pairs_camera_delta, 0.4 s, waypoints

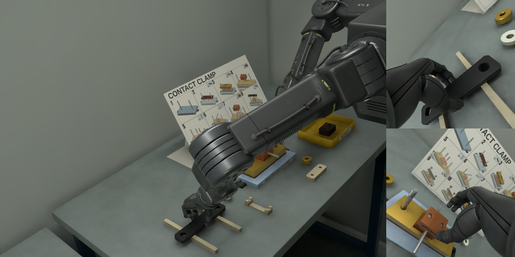R 230 21 1389, 9 86 50, -73 -29 62, 49, tips 13 8 105, 20 70 106, 6 70 106, -9 35 52, -18 33 47. L 21 257 1214, 9 86 50, 71 30 -63, 33, tips 13 -14 104, 20 -60 105, 5 -60 105, -8 -34 55, -18 -33 50. Base. Camera 832, -11 -87 -48

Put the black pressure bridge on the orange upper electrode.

R: position x=+76 y=-53 z=+16 rotation rx=-1.0 ry=-7.6 rz=-4.7 grip=+1 thumb thumb_x=+0 thumb_y=+1 thumb_z=+0 index index_x=+0 index_y=+0 index_z=+0 middle middle_x=+0 middle_y=+0 middle_z=+0 ring ring_x=+0 ring_y=+0 ring_z=+3 little little_x=+0 little_y=+0 little_z=+0 | L: position x=+2 y=-29 z=-10 grip=-17 thumb thumb_x=+2 thumb_y=-24 thumb_z=-6 index index_x=-1 index_y=+12 index_z=-3 middle middle_x=-1 middle_y=+13 middle_z=-4 ring ring_x=+0 ring_y=+0 ring_z=-4 little little_x=+1 little_y=+0 little_z=-3 | base forward=+0 left=+0 turn_left=+0.0
